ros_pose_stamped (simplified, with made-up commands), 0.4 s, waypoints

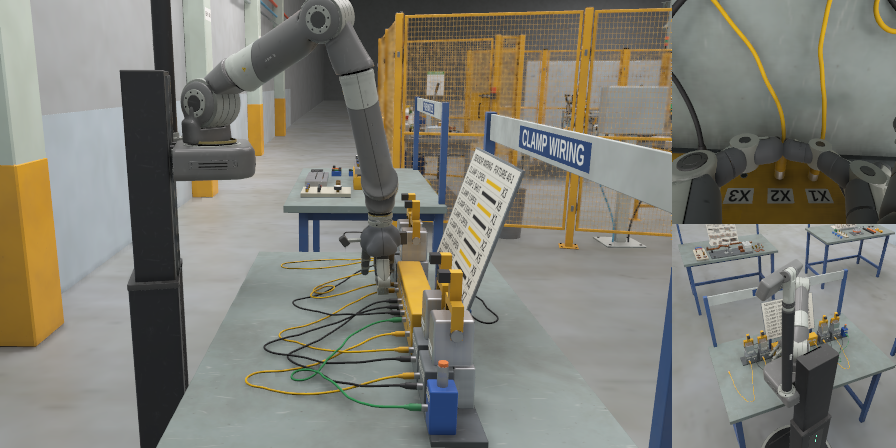R 463 -201 899, 5 8 -100, 15 99 9, 0, tips 0 -13 158, 30 116 164, 0 8 159, -30 111 168. Base. Camera 60 -1640 1409, 19 96 -22, 98 -19 0
pose: {position: {x: 0.4627, y: -0.2012, z: 0.8986}, orientation: {x: 0.075, y: 0.996, z: 0.042, w: 0.023}}
gripper: {position: 0.0000}
thumb: {thumb_x: 0.0000, thumb_y: -0.0127, thumb_z: 0.1576}
index: {index_x: 0.0303, index_y: 0.1159, index_z: 0.1636}
middle: {middle_x: 0.0000, middle_y: 0.0076, middle_z: 0.1588}
ring: {ring_x: -0.0303, ring_y: 0.1112, ring_z: 0.1681}
base: {forward: 0.0000, left: 0.0000, turn_left: 0.000}

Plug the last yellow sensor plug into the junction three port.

pose: {position: {x: 0.4667, y: -0.2000, z: 0.9000}, orientation: {x: 0.074, y: 0.996, z: 0.042, w: 0.023}}
thumb: {thumb_x: 0.0000, thumb_y: -0.0087, thumb_z: 0.1556}
index: {index_x: 0.0303, index_y: 0.1106, index_z: 0.1680}
middle: {middle_x: 0.0000, middle_y: 0.0034, middle_z: 0.1568}
ring: {ring_x: -0.0303, ring_y: 0.1170, ring_z: 0.1635}
